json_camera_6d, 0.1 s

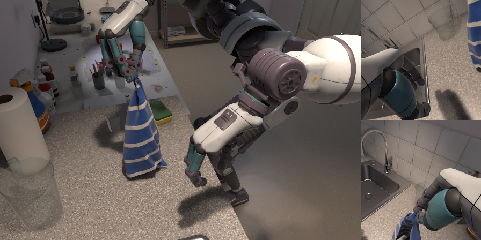R -118 -110 716, 12 93 34, -81 29 -50, 0, tips 20 50 152, 31 65 155, 7 58 151. L 67 110 681, -2 79 62, 86 -31 42, 40, tips 21 -28 153, 30 -88 155, 6 -89 155. Camera 832, 1 -78 -63
{"right": {"position": [-0.118, -0.110, 0.716], "rotation": [0.569, 0.217, -0.793, -0.813, 0.291, -0.504], "gripper": 0.000, "thumb": [0.020, 0.050, 0.152], "index": [0.031, 0.065, 0.155], "middle": [0.007, 0.058, 0.151]}, "left": {"position": [0.067, 0.110, 0.681], "rotation": [-0.517, -0.538, 0.666, 0.856, -0.306, 0.418], "gripper": 0.040, "thumb": [0.021, -0.028, 0.153], "index": [0.030, -0.088, 0.155], "middle": [0.006, -0.089, 0.155]}}

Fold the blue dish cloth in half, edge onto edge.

{"right": {"position": [-0.125, -0.149, 0.689], "rotation": [0.611, 0.192, -0.768, -0.778, 0.325, -0.538], "gripper": 0.000, "thumb": [0.025, 0.081, 0.139], "index": [0.028, 0.042, 0.144], "middle": [0.007, 0.054, 0.149]}, "left": {"position": [0.067, 0.110, 0.682], "rotation": [-0.517, -0.537, 0.666, 0.856, -0.306, 0.418], "gripper": 0.040, "thumb": [0.021, -0.028, 0.153], "index": [0.030, -0.088, 0.155], "middle": [0.006, -0.088, 0.154]}}
